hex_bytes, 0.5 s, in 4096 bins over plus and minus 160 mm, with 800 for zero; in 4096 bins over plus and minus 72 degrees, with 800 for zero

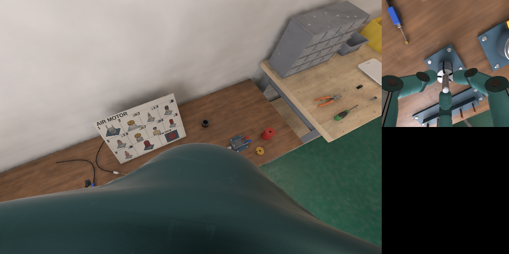R -466 869 2, 1 100 0, 80 -1 -60, 26, tips 0 -22 152, 18 10 152, -18 10 152. Base. Camera 948, 0 90 44, 100 0 0

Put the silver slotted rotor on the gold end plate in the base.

7E680F802800800800CCD800800800800800800800800800800800800
